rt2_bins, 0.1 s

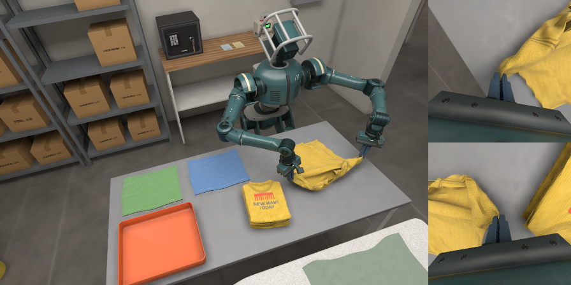R 538 -168 863, 8 16 -98, 36 -92 -12, 3. L 529 235 868, 9 -17 -98, -62 -78 7, 4. Base. Camera 1179 -643 1818, -72 14 -68, 27 96 -9

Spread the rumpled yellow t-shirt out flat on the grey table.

0 128 128 128 128 128 128 255 128 128 128 128 128 128 255 128 128 128
